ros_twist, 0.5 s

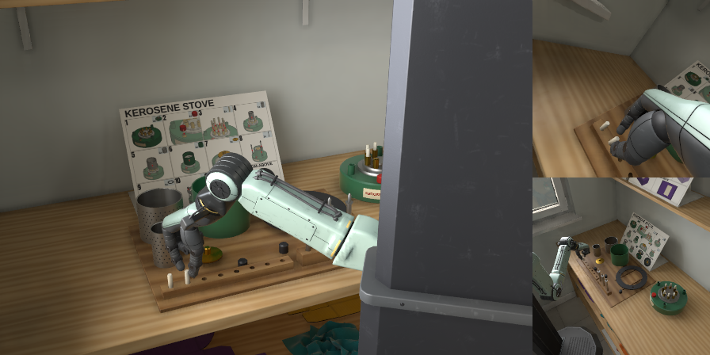R 164 509 68, 0 0 -100, 47 88 0, 7, tips 19 37 149, 21 74 151, 8 52 89, -14 48 80. Base. Camera -787 89 721, 88 23 -41, 24 -97 -2

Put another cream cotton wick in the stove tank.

twist: {linear: {x: -0.001, y: 0.000, z: -0.020}, angular: {x: 0.00, y: 0.00, z: 0.00}}
gripper: {position: 0.003}
thumb: {thumb_x: 0.000, thumb_y: 0.006, thumb_z: 0.000}
index: {index_x: 0.001, index_y: -0.008, index_z: 0.000}
middle: {middle_x: 0.000, middle_y: 0.000, middle_z: 0.000}
ring: {ring_x: 0.000, ring_y: 0.000, ring_z: 0.000}
cmd_vel: {linear: {x: 0.000, y: 0.000}, angular: {z: 0.000}}
